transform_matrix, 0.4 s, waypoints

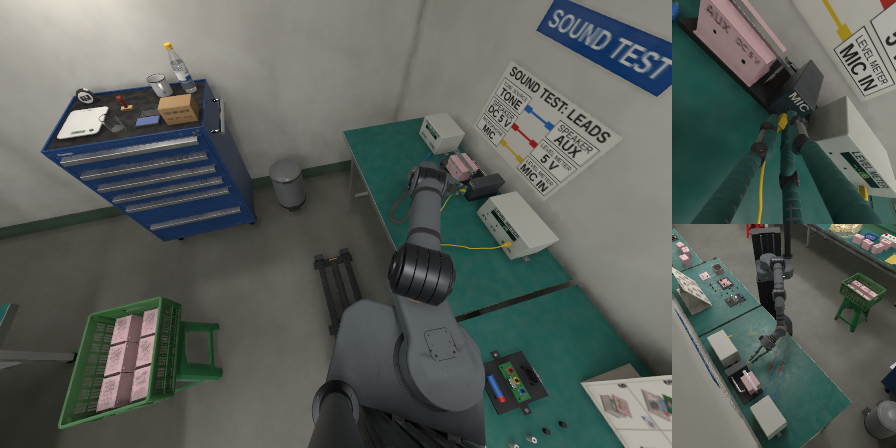R 796 -178 63, 44 -75 -49, 25 -42 87, 17. Base. Camera 6 187 849, 51 14 -85, 26 -97 0
matrix: 0.860 0.251 0.444 0.796 0.510 -0.417 -0.752 -0.178 -0.003 0.873 -0.487 0.063; gripper: 0.017
base: 0.000 0.000 0.000

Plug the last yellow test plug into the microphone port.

matrix: 0.860 0.251 0.444 0.801 0.510 -0.417 -0.752 -0.187 -0.003 0.873 -0.487 0.063; gripper: 0.000
